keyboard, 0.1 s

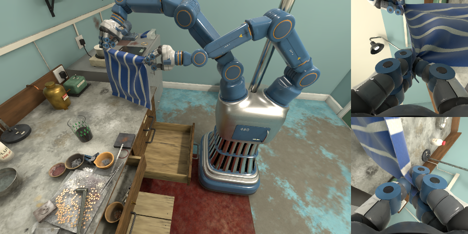R -335 286 803, -45 71 -54, -45 -70 -55, 0, tips 0 -4 116, 17 9 120, -18 7 119. L -114 299 685, -99 6 8, 6 100 -1, 0, tips 0 12 115, 17 -1 116, -17 -2 117. Camera 1342, 0 69 73, 100 -1 0

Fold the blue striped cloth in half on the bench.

R> d2 r4 w3 L> d2 r5 w3
